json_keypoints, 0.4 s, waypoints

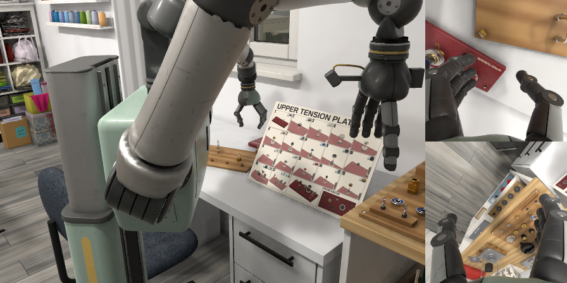R 467 -131 376, 0 0 -100, 0 100 0, 126, tips 0 -75 145, 23 74 147, 0 74 147, -23 74 147. L 227 748 125, 7 1 -100, -96 26 -7, 65, tips 0 43 145, 23 -41 146, 0 -41 147, -23 -41 147. Base. Camera 260 -788 629, -12 93 -35, 99 11 -4
{"right": {"points": [467.3, -130.4, 496.3, 467.0, -203.7, 376.4, 467.1, -57.6, 376.1], "thumb": [0.0, -75.3, 145.1], "index": [23.0, 73.6, 146.7], "middle": [0.0, 73.6, 146.7], "ring": [-23.0, 73.6, 146.7]}, "left": {"points": [218.9, 747.0, 245.0, 186.1, 759.4, 122.5, 268.6, 737.5, 128.1], "thumb": [0.0, 42.6, 145.3], "index": [23.0, -40.9, 146.3], "middle": [0.0, -40.6, 146.9], "ring": [-23.0, -40.9, 146.5]}, "base": [0.0, 0.0, 0.000]}

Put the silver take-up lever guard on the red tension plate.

{"right": {"points": [467.1, -130.7, 496.2, 467.0, -203.8, 376.3, 467.1, -57.7, 376.1]}, "left": {"points": [162.1, 734.3, 238.6, 134.6, 761.5, 117.2, 200.7, 706.6, 120.3], "thumb": [0.0, 43.0, 145.3], "index": [23.0, -41.3, 146.3], "middle": [0.0, -41.0, 146.9], "ring": [-23.0, -41.2, 146.5]}}
